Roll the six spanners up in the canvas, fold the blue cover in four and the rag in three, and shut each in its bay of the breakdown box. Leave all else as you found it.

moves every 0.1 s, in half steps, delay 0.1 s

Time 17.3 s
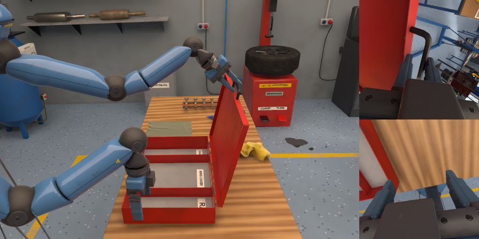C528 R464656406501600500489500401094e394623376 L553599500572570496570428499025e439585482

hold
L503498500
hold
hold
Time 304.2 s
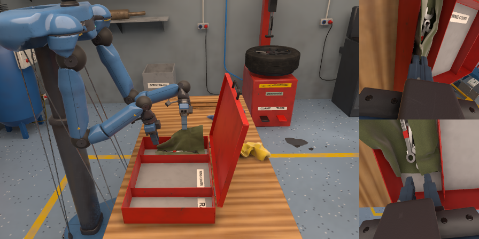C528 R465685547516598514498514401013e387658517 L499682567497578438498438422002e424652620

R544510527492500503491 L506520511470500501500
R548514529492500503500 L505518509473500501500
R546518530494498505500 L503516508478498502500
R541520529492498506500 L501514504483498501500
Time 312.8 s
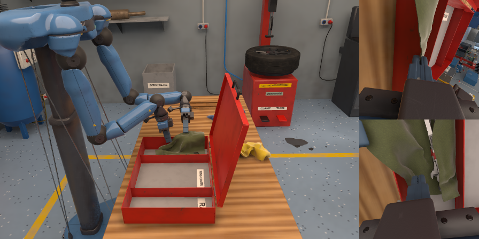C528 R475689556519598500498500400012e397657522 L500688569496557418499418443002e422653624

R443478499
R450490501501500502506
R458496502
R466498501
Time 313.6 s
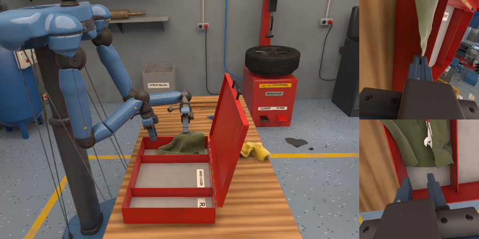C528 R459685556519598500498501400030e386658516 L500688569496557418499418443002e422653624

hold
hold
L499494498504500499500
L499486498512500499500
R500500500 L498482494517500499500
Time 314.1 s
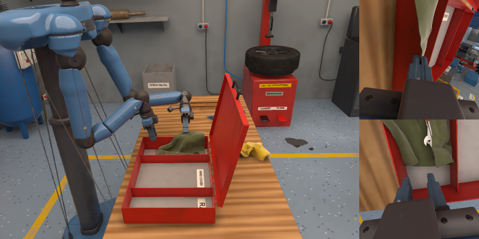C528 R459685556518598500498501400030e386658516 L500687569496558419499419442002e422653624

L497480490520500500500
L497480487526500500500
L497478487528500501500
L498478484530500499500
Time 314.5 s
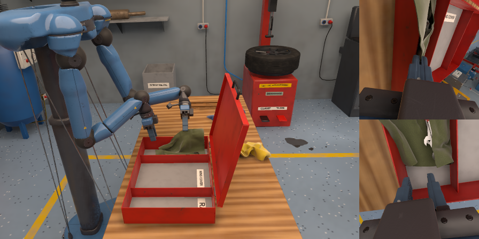C528 R459685556518598500498501400030e386658516 L500683567497571429499429429002e423653621

L496480482532502498500
L496482478534502499500
L496482475537500499500
L495482474534500499500
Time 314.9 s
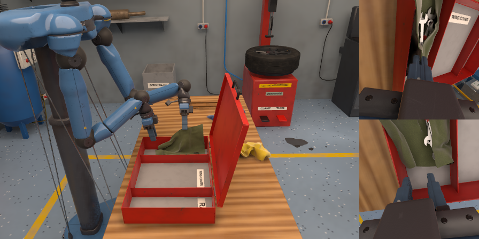C528 R459685556518598500498501400030e386658516 L499679564497586449498449414002e427651616

L496484475529500498500
L496488478523500500500
L496492482517500499500
L500496490
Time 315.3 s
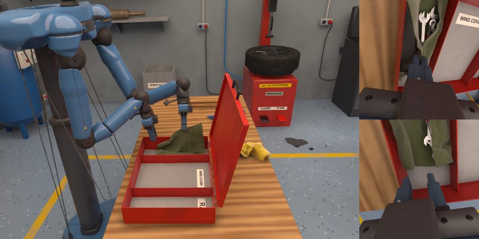C528 R459685556518598500498501400030e386658516 L498676558498595470498470405002e431648608

L500500497503500500500
hold
hold
hold
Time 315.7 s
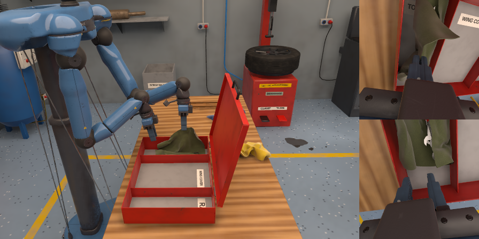C528 R459685556518598500498501400030e386658516 L498676557498596474498474404002e432647606

hold
hold
hold
hold
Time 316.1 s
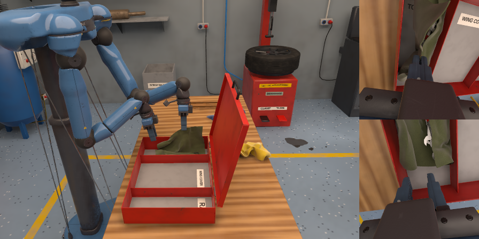C528 R459685556518598500498501400030e386658516 L498676557498596474498474404002e432647606

hold
hold
hold
hold
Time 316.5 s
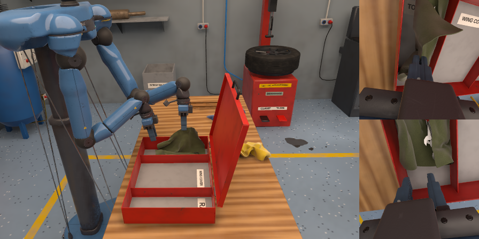C528 R459685556518598500498501400030e386658516 L498676557498596474498473404002e432647606

hold
hold
hold
hold
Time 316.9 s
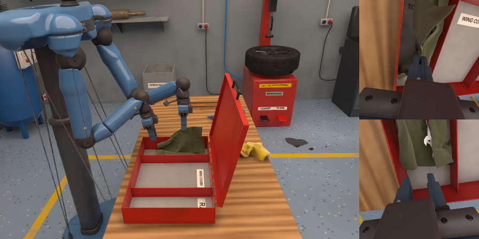C528 R459685556518598500498501400030e386658516 L498676557498596474498473404002e432647606

hold
hold
hold
hold
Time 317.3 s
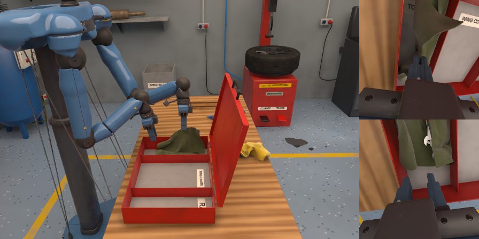C528 R459685556518598500498501400030e386658516 L498676557498596474498473404002e432647606

hold
hold
R498500497503500498515 L498496491500500497500
R494500492505500494500 L498496484502500496500
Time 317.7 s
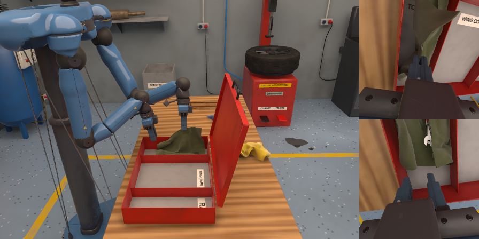C528 R459685556518598500498501400030e386658516 L498676557498596474498473404002e432647606

R492498486508500491500 L496496478502500496500
R491496485511500489500 L495496474502498493500
R491498485510502487500 L495496468504498492500
R491498485510502487500 L496496465504498492500
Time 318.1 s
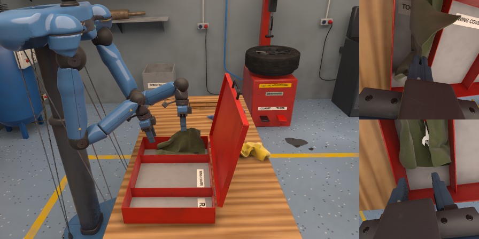C528 R458685553525597506498507400045e379657512 L497675552502597475498475403002e431647604

R492500486511500489500 L495500468502498493500
R496500488510500490500 L496504475502498493500
R495500491507502492500 L496504482
R495500494505502494500 L496502488503500498500
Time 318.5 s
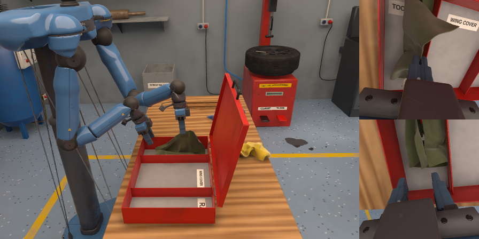C528 R456685550534593514498516401045e368654507 L496675545508597477498478403002e430646600

R498500497 L498500494
hold
hold
hold
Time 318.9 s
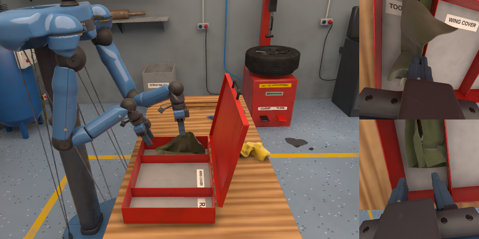C528 R456685549536592516498518402045e366654506 L496675543508597479497479402002e430646600

hold
hold
hold
R507506499495502494489
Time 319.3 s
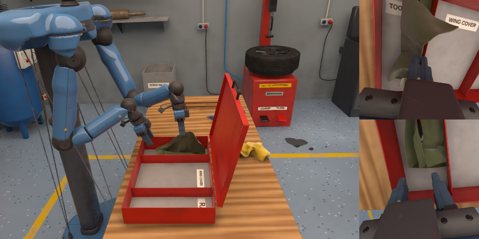C528 R456685549536592516498518402045e366654506 L496675544508597479497479402002e430646600

R516512501493502488500
R519514505491502485500
R518516506488502481500
R515514503491502485500
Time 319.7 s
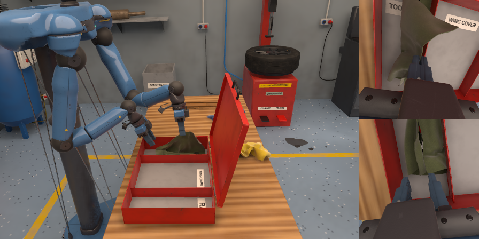C528 R459688550546588508498510401034e367654503 L496675544508597479497479402002e430646600

R511510501491500489500
R507504502495500494500
R503502500
hold
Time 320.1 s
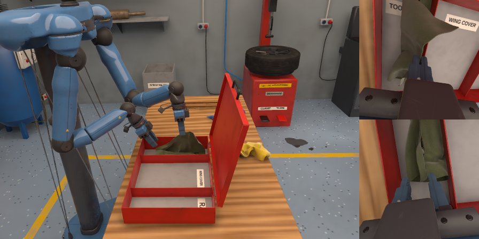C528 R461690550551586505498507400034e368654502 L496675543508597479497479402002e430646600

hold
R509502498497500500490
R519506498496500501500
R523512497493500501500
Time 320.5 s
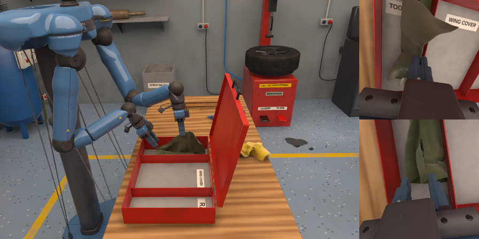C528 R463690550551586504498505400034e368654503 L496675543508597479497479402002e430646600

R525516496492500499500 L500500500
R520516497492500499500
R515516496493500501500
R509514495493500501500
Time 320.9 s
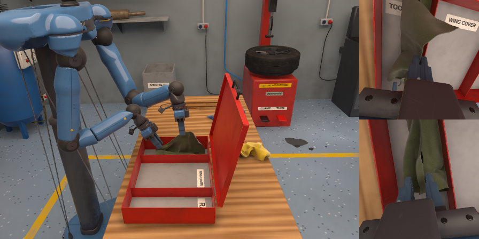C528 R468694549551586498498499400024e372655506 L496675543508597479497479402002e430646600

R506512498
hold
hold
R500500500500500500476
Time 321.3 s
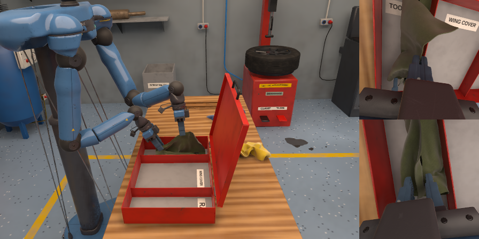C528 R469696549551586496498497400024e373656507 L496675543508597479497479402002e430646600

hold
hold
hold
hold
hold
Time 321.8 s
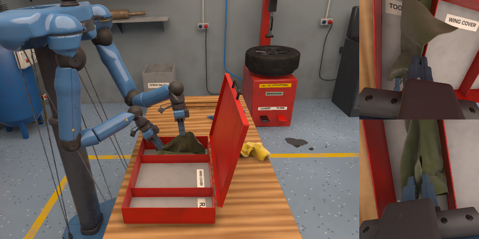C528 R469696549551586496498497400006e373656507 L496675543508597479497479402002e430646600

hold
hold
hold
hold
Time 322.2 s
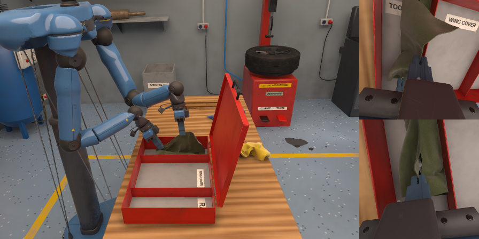C528 R469696549551586496498497400002e373656507 L496675543508597479497479402002e430646600

hold
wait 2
R500490503501500502500 L503500500
R498480504502500503500 L508502501
R498474507504500505500 L513500500500500503500
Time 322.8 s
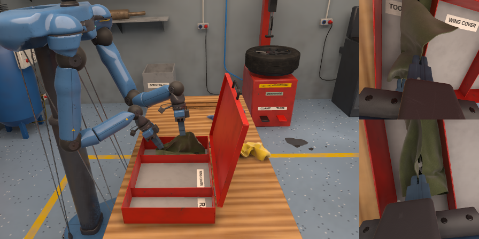C528 R469695549550586497498498400002e374656507 L497676543508597479497479402002e430646600

R501472507505500506500 L514498502501500504500
R501470504508500507500 L516498501
R499468498508500507500 L517500499500502503500
R499464496509500508500 L516498501
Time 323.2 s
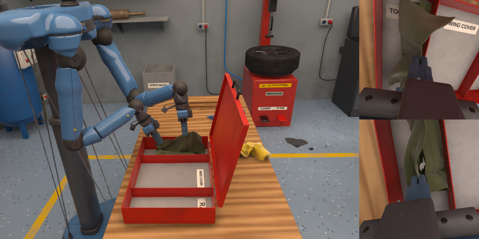C528 R468688550546589501498502400002e376656509 L500676544506598479498479402002e433644599

R499462493510500510500 L514498499501500502500
R496460488510500510500 L510500497501500502500
R495464484511498511500 L506502495
R495476481511498511500 L504502492498500501500
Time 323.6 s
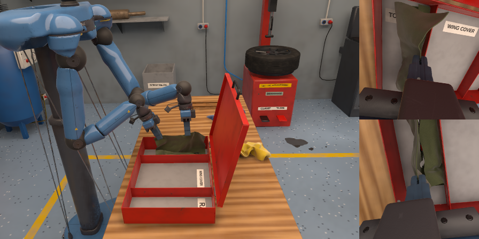C528 R468679547538592510498511401002e378657513 L503676543504598479497479402002e436642598

R498486478512500509500 L501502489500500503500
R501498472512500506500 L500506480501500502500
R503506465514500505500 L498510471503500500500
R503504478 L498506478503500500500
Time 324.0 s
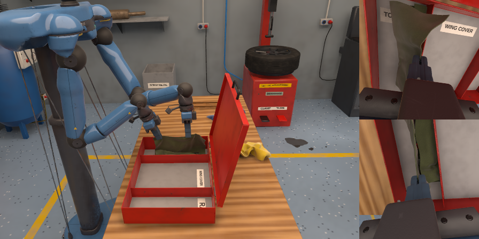C528 R468678541533593519498521402002e378657515 L503677539502598479498479402002e438640595

R499500493
R500500500500500500500
hold
hold
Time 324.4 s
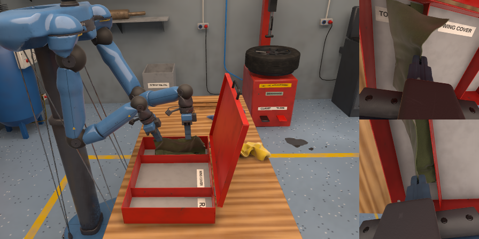C528 R468678540533592520498522402002e378657516 L503678538502598480498480402002e438640594

hold
hold
hold
hold
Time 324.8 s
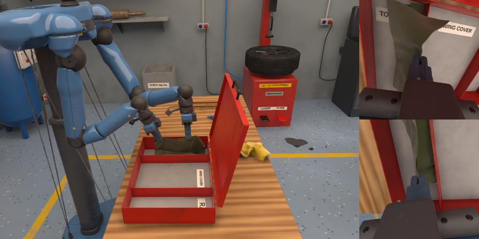C528 R468678540533592520498522402002e378657516 L503678538502598480498480402002e438640594

hold
hold
hold
hold
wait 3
